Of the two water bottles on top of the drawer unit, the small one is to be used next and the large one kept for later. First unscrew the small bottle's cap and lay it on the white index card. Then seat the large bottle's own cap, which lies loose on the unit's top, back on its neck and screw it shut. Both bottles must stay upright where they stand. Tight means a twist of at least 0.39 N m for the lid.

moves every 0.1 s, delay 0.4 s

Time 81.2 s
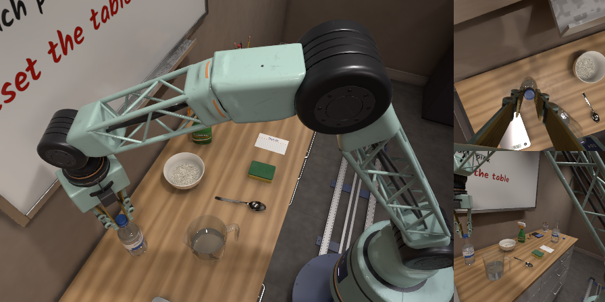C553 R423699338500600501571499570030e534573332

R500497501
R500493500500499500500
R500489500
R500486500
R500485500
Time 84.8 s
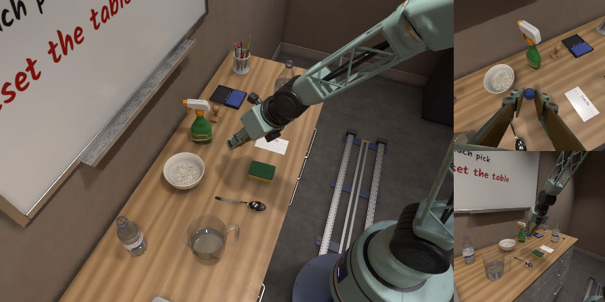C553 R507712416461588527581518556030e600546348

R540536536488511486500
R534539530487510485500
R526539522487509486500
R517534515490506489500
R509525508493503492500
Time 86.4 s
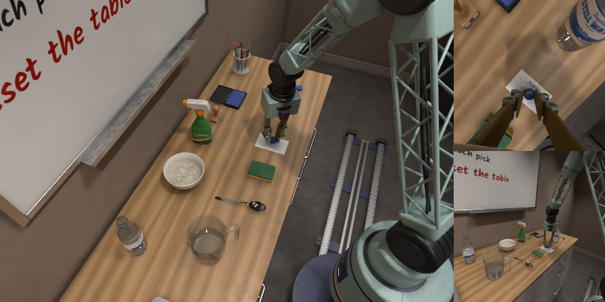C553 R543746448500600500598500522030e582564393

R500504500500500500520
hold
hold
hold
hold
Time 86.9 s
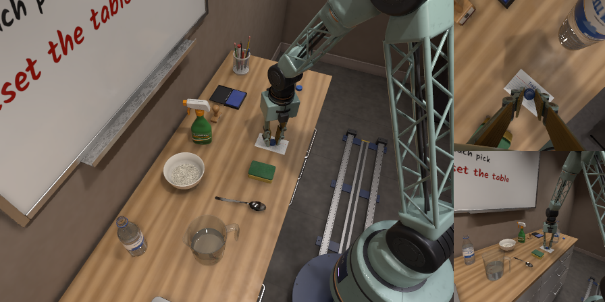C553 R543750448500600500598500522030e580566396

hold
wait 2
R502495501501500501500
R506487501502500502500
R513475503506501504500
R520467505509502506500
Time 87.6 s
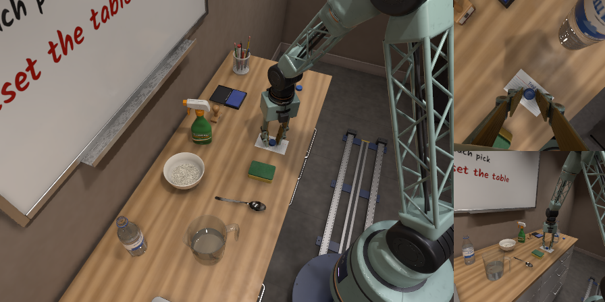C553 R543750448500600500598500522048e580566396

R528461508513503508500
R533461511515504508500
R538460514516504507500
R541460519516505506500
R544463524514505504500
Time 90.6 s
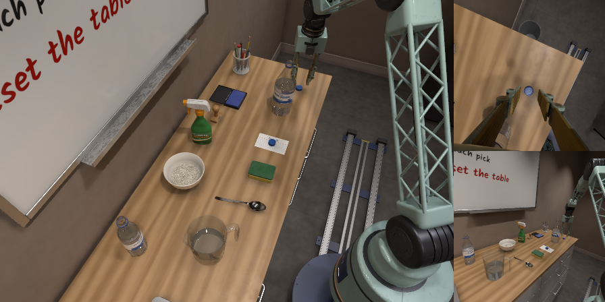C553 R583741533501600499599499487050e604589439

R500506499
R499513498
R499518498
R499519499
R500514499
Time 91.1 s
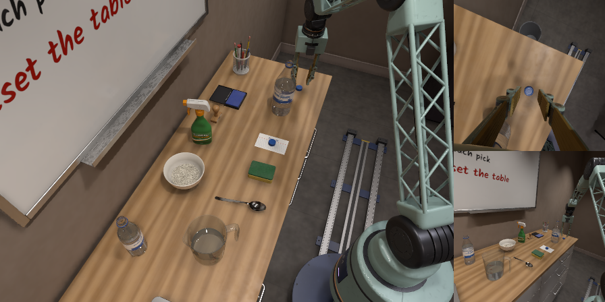C553 R583741533500600500599500487050e604589438

R500508500
hold
hold
hold
R500500500500500500460
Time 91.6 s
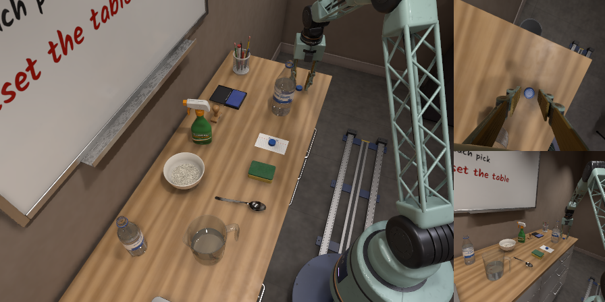C553 R582749532500600499599500487050e603592441

R500501500500500500460
R500500500500500500460
R500500500500500500463
hold
hold
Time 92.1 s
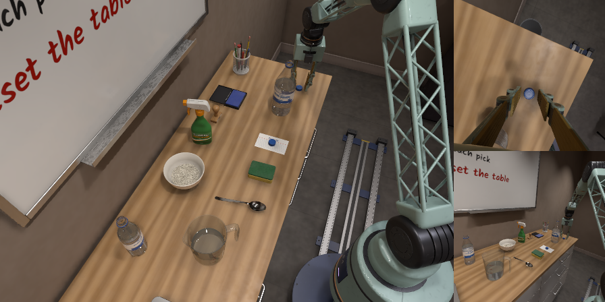C553 R583750532500600500599500487044e603592441

R500497500
R500493500
R500487500
R500481500
R500480500
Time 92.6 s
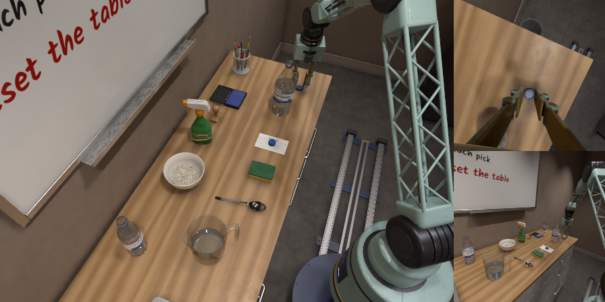C553 R583750532500600500599500487030e603592441

R500484500
R499491500
hold
R500500500
hold
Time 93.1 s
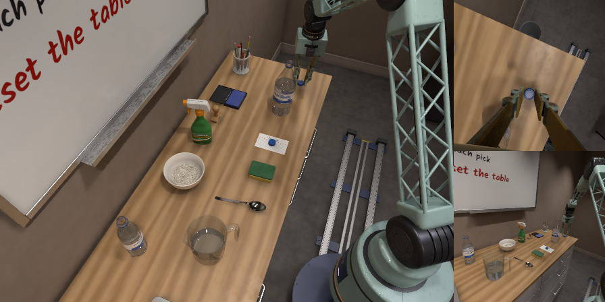C553 R583741532500600500599500487030e604589438

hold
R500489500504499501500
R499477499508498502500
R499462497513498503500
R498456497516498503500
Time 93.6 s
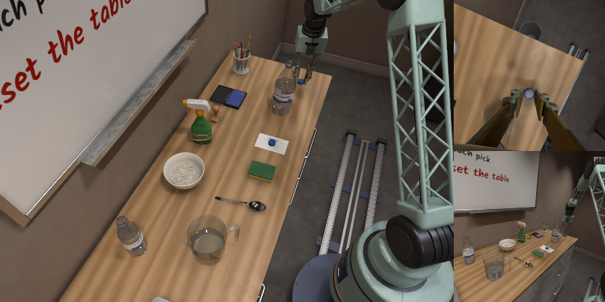C553 R582740532500600500599500487030e604588437

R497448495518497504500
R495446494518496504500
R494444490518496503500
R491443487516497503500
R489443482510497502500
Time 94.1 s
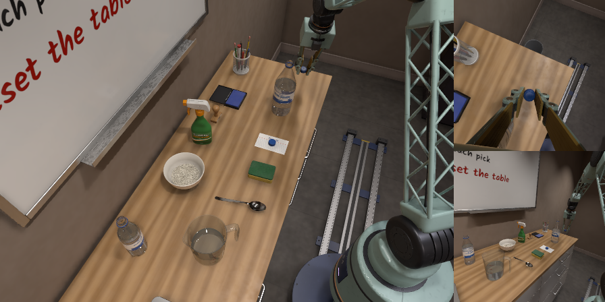C553 R582723531495598521599507491029e607575422

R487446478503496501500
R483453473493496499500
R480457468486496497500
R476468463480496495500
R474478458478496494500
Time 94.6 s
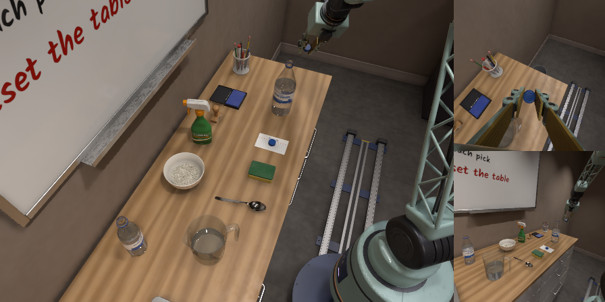C553 R577692523488588547599513501029e613556390

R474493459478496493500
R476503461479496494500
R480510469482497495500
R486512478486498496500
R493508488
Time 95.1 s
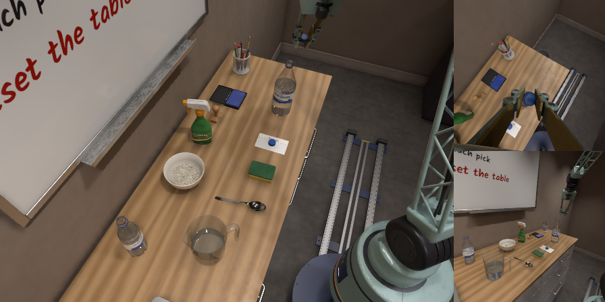C553 R565673504493597522600506505028e611552379

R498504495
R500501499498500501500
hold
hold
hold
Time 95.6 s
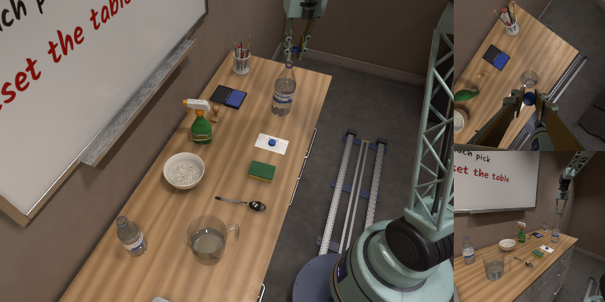C553 R558677491500600501600500508028e603556387

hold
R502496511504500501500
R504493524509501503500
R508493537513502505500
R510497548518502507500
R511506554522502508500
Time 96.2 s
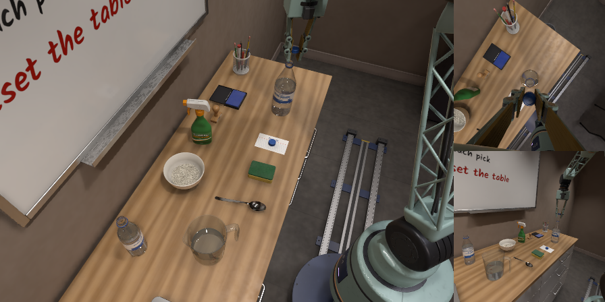C553 R558677491500600500600500508028e603557388

R511518554524503508500
R510533548521503506500
R509544541515504504500
R506553531505504501500
R505559523495503498500
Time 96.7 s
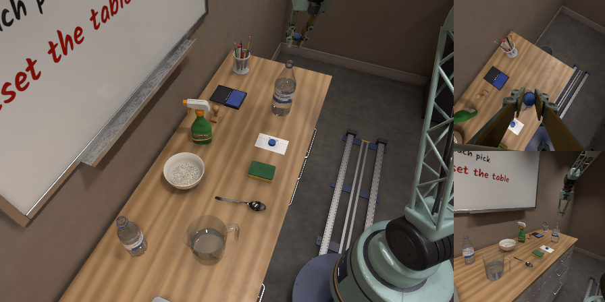C553 R562676512491597522599508506028e607556388

R504559516488502495500
R503557511484502495500
R502557508483503495500
R502560506484503495500
R501560504487502496500
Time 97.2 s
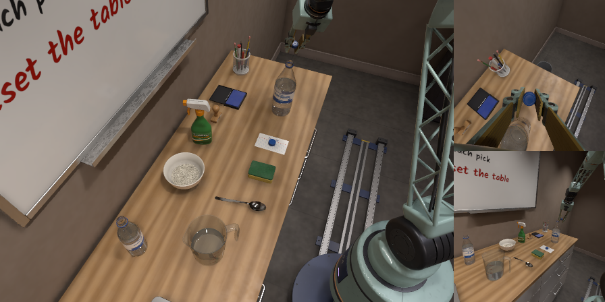C553 R565700532488592537599512502028e606563404

R500554502490502497500
R500542500494502498500
R500529500497501499500
R500517500499500500500
R500512500
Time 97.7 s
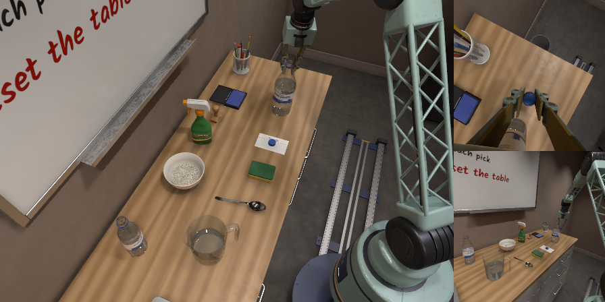C553 R567732537498600507600502496028e597586434

R500509500
R500506500
R500504500500500500514
R500502500500500500503
R500500500500500500507
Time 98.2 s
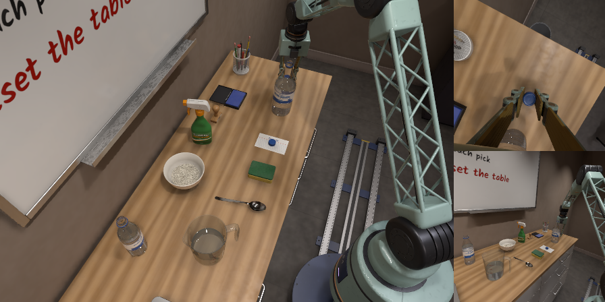C553 R567748537500600500600500494028e595596443

hold
R500500500
hold
hold
hold
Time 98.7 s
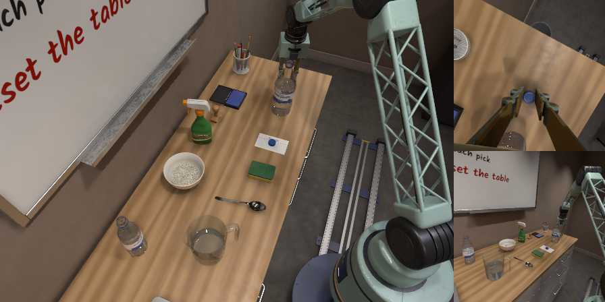C553 R567750537500600500600500494032e594597444

hold
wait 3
R500500498
R501500497
R501500497
R501500497
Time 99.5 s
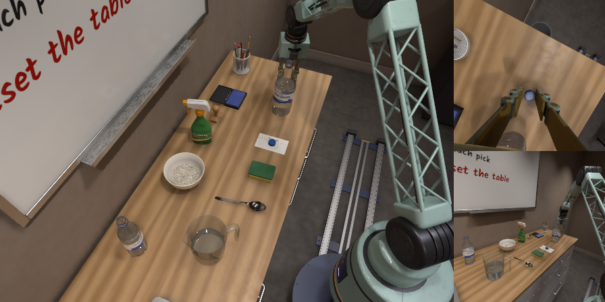C553 R567750537500600500600500494035e594597444

hold
R500500499
hold
R500500500500500500465
R500500500
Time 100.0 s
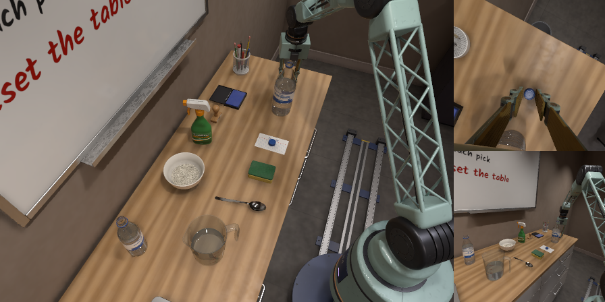C553 R567750535500600500600500494035e595596443

hold
hold
hold
hold
R500497500
R500493500
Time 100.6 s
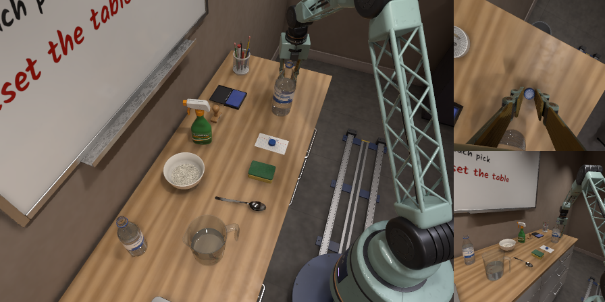C553 R567750535500600500600500494031e595596443

R500487500
R500481500
R500480500
R500484500
R500492500
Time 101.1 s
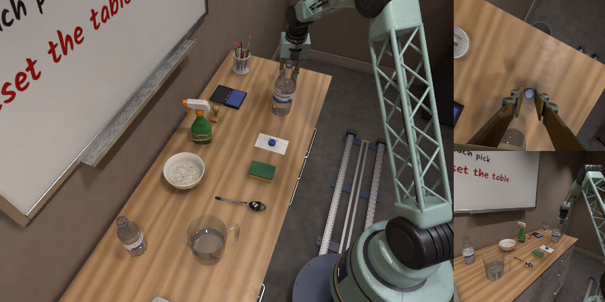C553 R567748535500600500600500494030e595595442

R500496500
hold
R500500500
hold
R500495500501500500500
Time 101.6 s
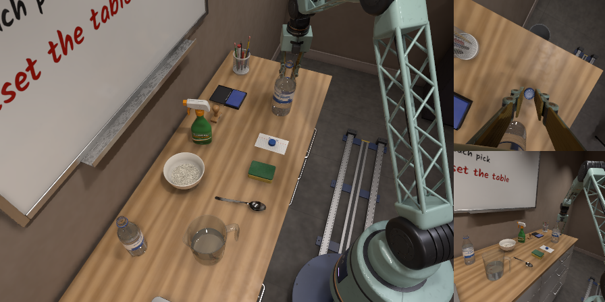C553 R567740535500600500600500494030e596592439

R500485500502499501500
R500472499505499502500
R499460497509498503500
R499452495513498503500
R499447494515498504500
R498446492516498504500
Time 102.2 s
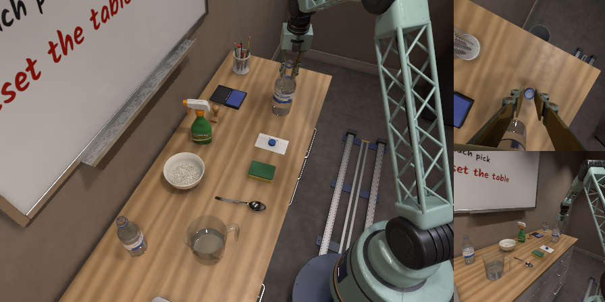C553 R567737535499600502600501494030e596590437

R497445489516498504500
R496445485514497504500
R496446480510497503500
R495449474503497501500
R492454467495498498500
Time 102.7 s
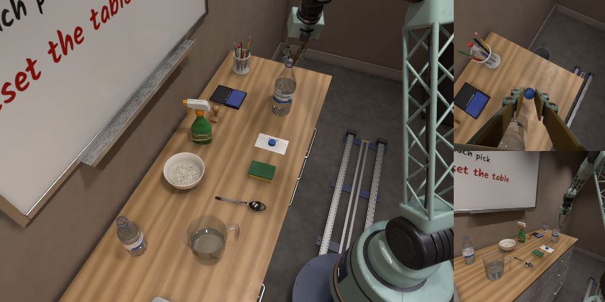C553 R566711533492596526600508499030e603570413

R491462462488498496500
R490472456482497494500
R489483453479497494500
R488496454479497493500
R491505460480498493500
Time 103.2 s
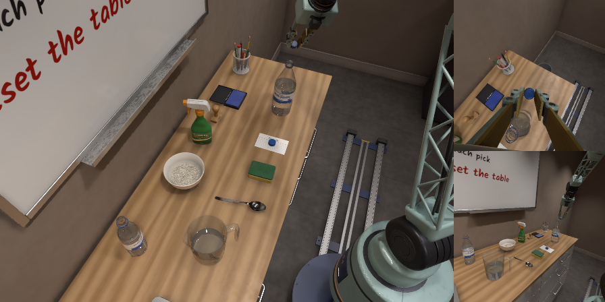C553 R564683520487591539599512506030e609555386

R493509470484498495500
R496510480488499497500
R498506490
R499503497497500499500
hold
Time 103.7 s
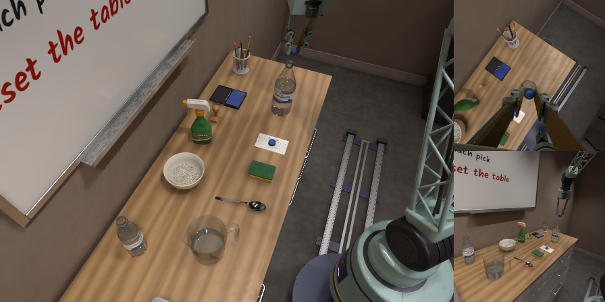C553 R558675496497599511600502508030e605554383

hold
hold
hold
hold
R500503504
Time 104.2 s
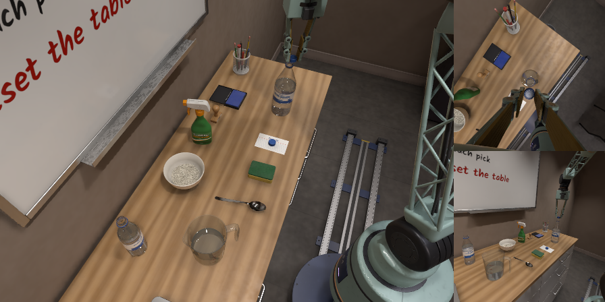C553 R557677490500600500600500509030e603556387

R499505508
R499508512
R499509513
R499510511
R500509506
R500508502
R500508501
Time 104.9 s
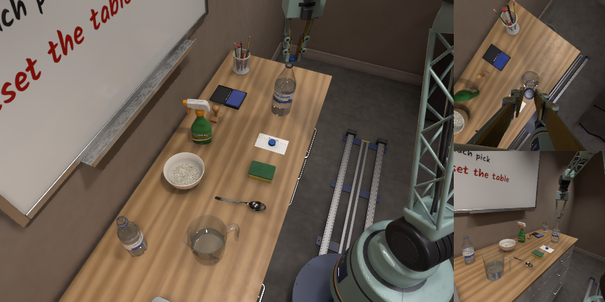C553 R557679493500600500600500509030e601558391

R500507500
R500506500
R500505500
R500503500
R500503500
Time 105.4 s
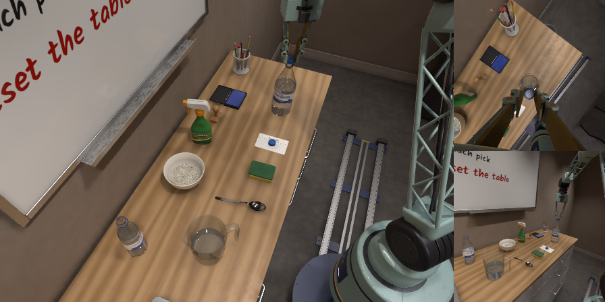C553 R557684497500600500600500509030e600560394

hold
hold
R500503500500510500500
R500503500500521500500
R500504500500530500500
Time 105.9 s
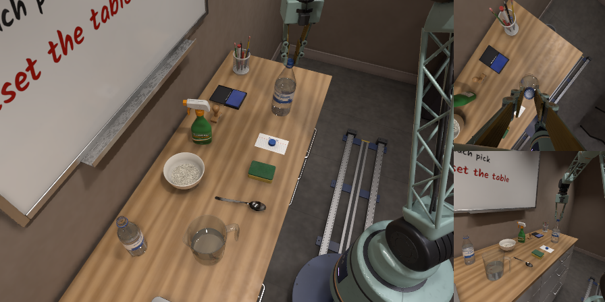C553 R557686496500600500600500509030e600560394

R500504500500537500500
R500504500500540500500
R500504500500541500500
R500504500499541500500
R500504500499541500500
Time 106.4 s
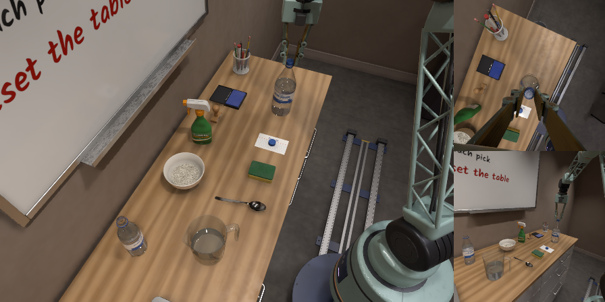C553 R557686496500600500598500481030e600560394

R500504500500540500500
R500504500500540500500
R500505500500541500500
R500506500499541500500
R500507500500540500500
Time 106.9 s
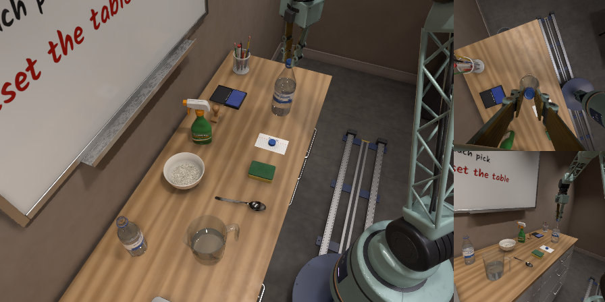C553 R557686497500600500557500418030e600560395

R500509500500541500500
R500510500500541500500
R500512500500541501500
R500513500500541501500
R500515500500541500500
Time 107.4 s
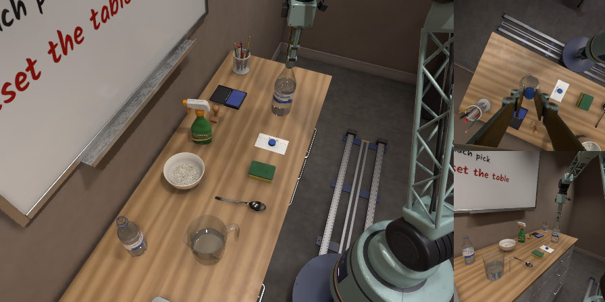C553 R557686497500600500484500401030e600560395

R500516500499540500500
R500518500499540500500
R500520500500541500500
R500521500500541500500
R500523500499540501500
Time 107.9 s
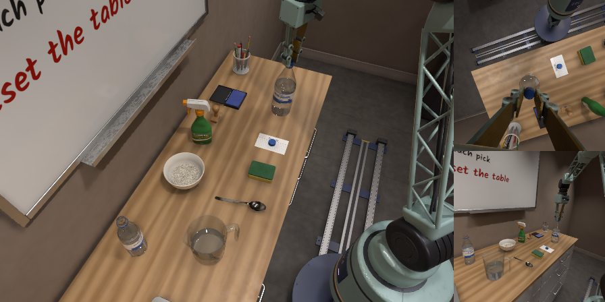C553 R557686497500600501419501441030e600560395

R500524500499540501500
R500524500499541500500
R500524500499541500500
R500524500499541500500
R500524500499541500500
